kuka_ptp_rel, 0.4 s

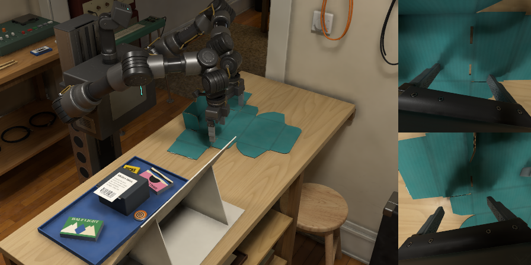R joints 129 -8 -125 58 -73 55 -40, 593 -27 905, 0 8 -100, -24 97 7, 100. L joints 133 21 -119 100 -70 34 160, 527 185 865, 6 -1 -100, 9 100 0, 110. Torso joints 456. Base. Camera 1380 -1246 1879, -48 67 -56, 82 57 -1

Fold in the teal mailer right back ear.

R: PTP_REL {A1 -3.87, A2 -2.47, A3 -2.12, A4 -4.41, A5 -0.14, A6 -0.20, A7 3.00}
